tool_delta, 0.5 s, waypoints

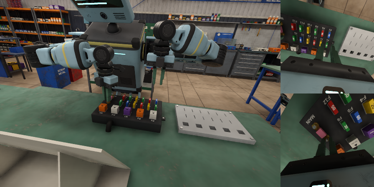R -144 298 535, 0 100 0, 80 1 -61, 13. L 91 200 538, 0 100 0, 99 0 -17, 21. Base. Camera 371, 2 44 90, 100 -6 0

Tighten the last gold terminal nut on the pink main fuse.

R500500500500499500513 L500500500500500500499 B500500500
